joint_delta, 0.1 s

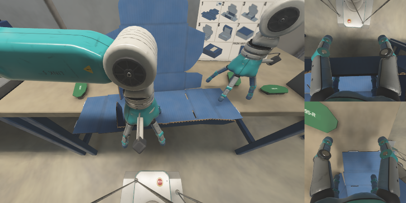R joints 64 57 -87 95 78 -64 -85, 445 -289 840, 0 -1 -100, -76 65 0, 126, tips 0 -72 124, 73 0 123, 0 73 123, -73 0 123. L joints 52 18 -79 104 -128 89 -129, 295 26 819, 0 0 -100, -74 67 0, 126, tips 0 73 123, 73 0 123, 0 -73 123, -73 0 123. Torso joints 518. Base. Head 0 50. Camera 153 0 1107, 64 0 -77, 0 -100 0

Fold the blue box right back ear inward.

R500501503488504502496499t500500500i499500500m500499500r500500500 L499502511487503499481500t500500500i501500500m500500500r500500500 B500500500
